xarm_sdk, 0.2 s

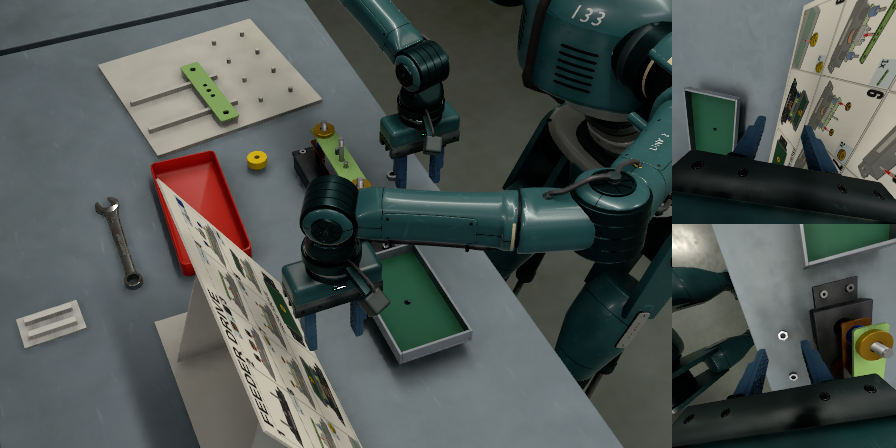R 306 -51 79, 0 1 -100, 100 -8 0, 46. L 584 222 151, 0 -1 -100, 100 -8 0, 50. Base. Camera 933 973 1128, -31 -65 -69, -90 44 -2
right.set_servo_cartesian([305.8, -51.2, 79.1, -179.7, -0.3, 85.2])
right.set_gripper_position(357)
left.set_servo_cartesian([584.2, 222.1, 151.4, -179.8, 0.6, 85.2])
left.set_gripper_position(388)
base.move(0.0, 0.0, 0.0)

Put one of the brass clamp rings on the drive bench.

right.set_servo_cartesian([325.6, -52.5, 123.9, -179.5, -0.3, 85.3])
left.set_servo_cartesian([584.2, 222.2, 151.0, -179.8, 0.6, 85.2])
base.move(-0.1, 0.0, 0.0)
